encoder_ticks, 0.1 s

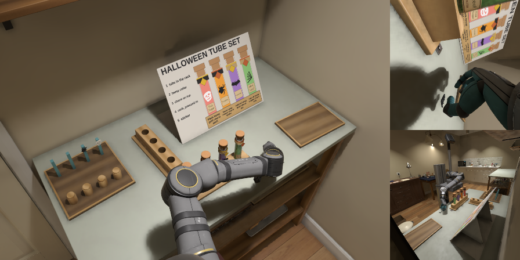R joints 12 86 -72 92 -36 -46 53, 354 -518 25, -12 -58 -80, 93 -34 11, 14, tips 14 21 91, 14 58 91, 5 36 62. Torso joints 597. Base. Camera -68 138 960, 55 -39 -74, -57 -82 0
2186,3024,1231,3099,1643,1529,2651,14,14,21,91,14,58,91,5,36,62,597,0,0,2048

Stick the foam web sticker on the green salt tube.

2239,2969,1257,3054,1507,1548,2835,14,15,21,91,14,58,91,5,36,62,598,0,0,2048
